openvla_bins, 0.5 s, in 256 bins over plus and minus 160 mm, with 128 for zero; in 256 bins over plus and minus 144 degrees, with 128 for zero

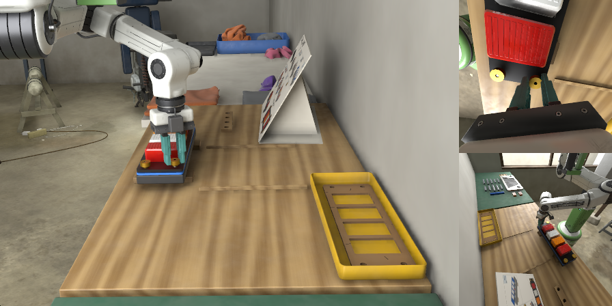R -134 12 1296, 3 94 34, 93 -15 33, 25. Base. Camera 533, -3 -94 -35

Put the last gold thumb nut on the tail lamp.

129 128 128 130 181 148 0 128 128 128
